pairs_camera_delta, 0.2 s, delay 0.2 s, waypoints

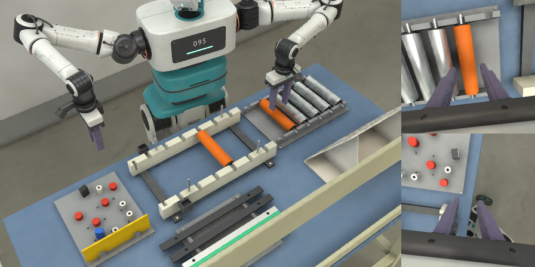R -348 29 1461, 2 68 74, -56 -60 57, 39. L 300 -115 1672, 2 68 74, -83 42 -36, 52. Base. Camera 1248, -2 -68 -74

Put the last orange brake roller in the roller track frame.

R: position x=+0 y=-1 z=+0 rotation rx=-0.1 ry=-0.3 rz=-0.4 | L: position x=+0 y=+14 z=+15 rotation rx=+0.3 ry=+0.1 rz=-0.2 | base forward=+0 left=+0 turn_left=+0.0
